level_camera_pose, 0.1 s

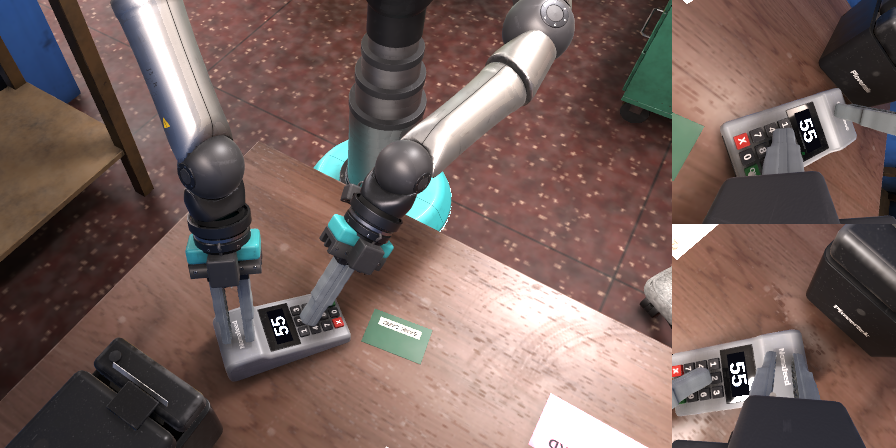R -122 665 304, 4 91 -41, -100 0 -10, 16. L -31 686 338, -50 70 -50, -80 -60 -4, 0. Camera 732, 0 82 58, 100 0 0
R470666326504591459400500490016 L492672335450570450420440496000

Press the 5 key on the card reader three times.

R470668326504591460400500490016 L493670334450571450420441495001
